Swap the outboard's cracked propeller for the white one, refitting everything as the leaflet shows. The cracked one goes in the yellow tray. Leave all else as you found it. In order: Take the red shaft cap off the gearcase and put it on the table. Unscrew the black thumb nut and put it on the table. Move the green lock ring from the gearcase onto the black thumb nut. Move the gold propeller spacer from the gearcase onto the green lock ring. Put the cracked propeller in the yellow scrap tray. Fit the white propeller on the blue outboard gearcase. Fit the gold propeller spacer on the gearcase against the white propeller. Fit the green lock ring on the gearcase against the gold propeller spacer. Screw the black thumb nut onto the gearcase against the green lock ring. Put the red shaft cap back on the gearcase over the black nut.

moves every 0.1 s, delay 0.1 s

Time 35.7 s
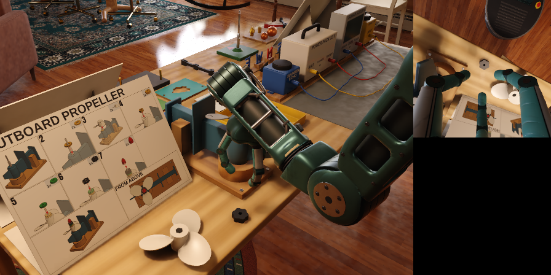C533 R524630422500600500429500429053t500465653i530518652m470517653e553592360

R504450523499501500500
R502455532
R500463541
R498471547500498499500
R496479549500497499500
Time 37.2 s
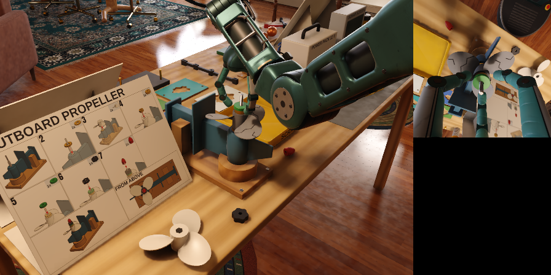C533 R523612459500600500432500426044t500470653i527516653m474515653e541572391

Rt500506500i491495500m505497500
Rt500500499i495497500m499500499
R500500499t500504498i499499499m505497498
Rt500508497i495497497m510494496
Rt500510497i494496496m512493495
Ri493496497
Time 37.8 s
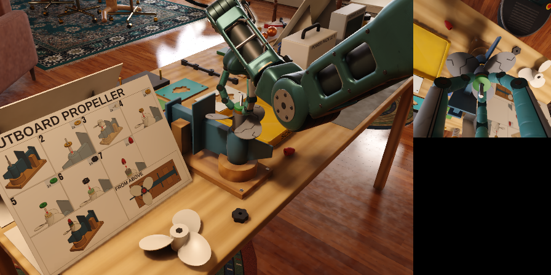C533 R523613460500600500432500426030t500477653i519511652m478512653e541573391

R500495499
R499490499
R500484500i493496497m512493495
R500479500i494497497m511493496
R500475499
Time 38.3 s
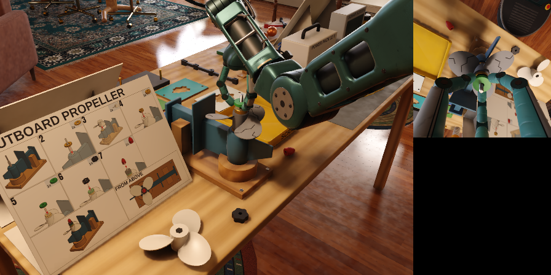C533 R523610460500600500432500426029t500477653i519511652m479512653e541572391

R499475497
R500483489
R501494480
R502506467499501500500i493496497m511492495
R502514457
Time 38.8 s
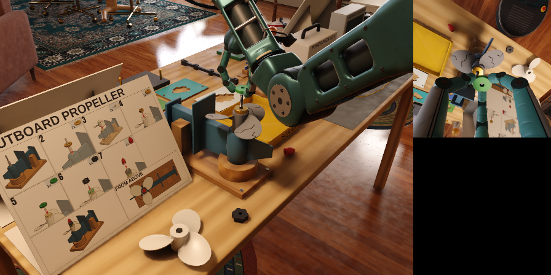C533 R523600455500600501432500426029t500478653i519511652m479512653e540572391

R502521452500501500500
R501527452500501500500t500509497i492496497m512491494
R500534458t500510496i491495496m514491493
R499540463t500509497i492496497m512491494
R497546471t500508497i493497497m510493495
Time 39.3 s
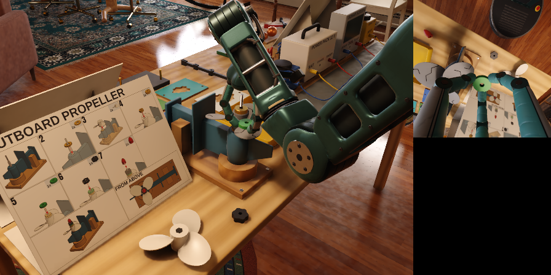C533 R524612432500600501431500428029t500478653i519511652m479512653e546586372

R496550479i493497498m510493496
R497551485i493497498m510492496
R497549488i493497497m511492495
R498542492t500509496i492496496m512491494
R499535496t500510496i490495496m514490493
